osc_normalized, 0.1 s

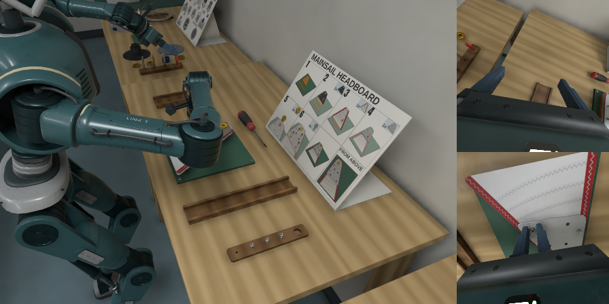R 417 -76 891, -2 1 -100, -4 100 1, 16. L 446 365 1030, 70 11 -71, 15 -99 0, 110. Base. Camera 168 -885 1541, 30 71 -63, 92 -39 0

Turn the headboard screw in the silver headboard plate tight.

[-0.002, 0.005, 0.001, 0.009, 0.001, 0.332, 0.72, 0.000, 0.000, 0.000, 0.000, 0.000, 0.000, -0.99, 0.000, 0.000, 0.000]
